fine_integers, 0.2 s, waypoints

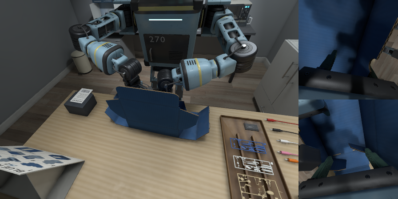R 492 -83 84, 4 0 -100, 100 -8 4, 93. L 433 50 16, -3 0 -100, -100 5 3, 63. Base. Camera 942 123 602, -69 -21 -70, -23 97 -7
49205,-8265,8440,22931,21101,518,9309,43287,4998,1582,21493,-22581,-359,6336,0,0,0

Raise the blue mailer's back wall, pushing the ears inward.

49126,-9320,8159,22406,23091,-1066,9366,43367,5085,394,21321,-22421,-745,6367,14,-31,-7
